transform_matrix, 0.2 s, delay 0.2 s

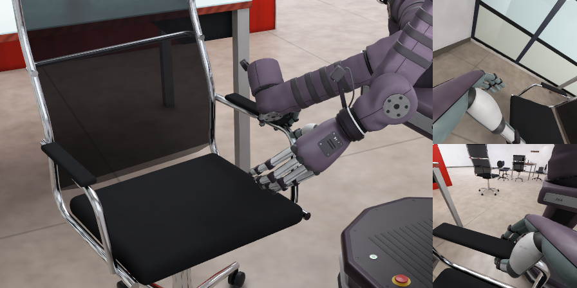R 435 -262 631, 8 -52 -85, -99 -16 1, 16, tips 15 22 139, 22 54 141, 4 52 139, -12 49 136, -27 54 121. L 643 156 762, 27 -81 -52, -86 -45 25, 114, tips 15 24 137, 21 -109 141, 4 -109 141, -13 -110 136, -28 -111 118. Camera 1215 1197 1343, -36 -83 -43, -91 41 -3
right matrix: 0.143 -0.987 0.077 0.435 -0.840 -0.162 -0.517 -0.262 0.523 0.009 -0.852 0.631; gripper: 0.016; thumb: 0.015 0.022 0.139; index: 0.022 0.054 0.141; middle: 0.004 0.052 0.139; ring: -0.012 0.049 0.136; little: -0.027 0.054 0.121
left matrix: 0.438 -0.858 0.270 0.643 -0.379 -0.448 -0.810 0.156 0.815 0.252 -0.521 0.762; gripper: 0.114; thumb: 0.015 0.024 0.137; index: 0.021 -0.109 0.141; middle: 0.004 -0.109 0.141; ring: -0.013 -0.110 0.136; little: -0.028 -0.111 0.118

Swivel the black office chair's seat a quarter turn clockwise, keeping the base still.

right matrix: 0.001 -1.000 -0.001 0.437 -0.862 -0.001 -0.507 -0.213 0.507 0.001 -0.862 0.633; gripper: 0.001; thumb: 0.018 0.051 0.130; index: 0.019 0.037 0.133; middle: 0.005 0.045 0.135; ring: -0.012 0.048 0.136; little: -0.027 0.052 0.120
left matrix: 0.437 -0.858 0.270 0.643 -0.380 -0.448 -0.810 0.156 0.816 0.251 -0.521 0.762
